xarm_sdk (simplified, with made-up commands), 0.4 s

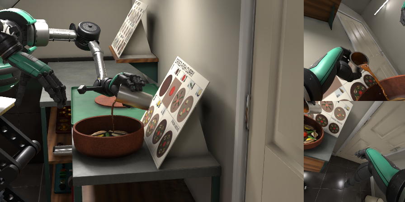R 340 -400 247, 1 0 -100, 100 0 1, 96, tips 15 -12 123, 21 106 124, 4 106 125, -13 107 122, -28 104 102. L 532 -75 179, 54 -75 -39, -29 27 -92, 49, tips 17 -14 125, 20 -77 126, 3 -78 125, -12 -74 121, -28 -84 109. Base. Camera 736 -1566 582, -9 96 -27, 100 9 0
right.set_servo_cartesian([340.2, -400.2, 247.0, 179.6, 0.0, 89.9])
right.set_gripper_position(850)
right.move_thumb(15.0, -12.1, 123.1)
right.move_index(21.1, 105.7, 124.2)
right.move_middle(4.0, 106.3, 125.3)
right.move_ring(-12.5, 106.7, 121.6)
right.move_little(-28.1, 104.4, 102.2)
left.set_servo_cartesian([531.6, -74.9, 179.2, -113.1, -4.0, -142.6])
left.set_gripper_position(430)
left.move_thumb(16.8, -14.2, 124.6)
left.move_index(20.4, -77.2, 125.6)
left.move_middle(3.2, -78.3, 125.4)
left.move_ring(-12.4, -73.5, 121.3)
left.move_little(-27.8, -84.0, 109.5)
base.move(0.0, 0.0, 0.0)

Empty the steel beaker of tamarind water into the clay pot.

right.set_servo_cartesian([340.2, -399.9, 247.0, 179.6, 0.0, 89.9])
right.move_thumb(14.9, -12.0, 123.1)
right.move_index(21.1, 105.6, 124.3)
left.set_servo_cartesian([527.8, -79.5, 180.7, -110.8, 5.0, -146.7])
left.set_gripper_position(300)
left.move_thumb(18.1, -52.3, 113.5)
left.move_index(20.7, -55.8, 121.2)
left.move_middle(4.2, -66.3, 122.4)
left.move_ring(-12.6, -69.7, 120.8)
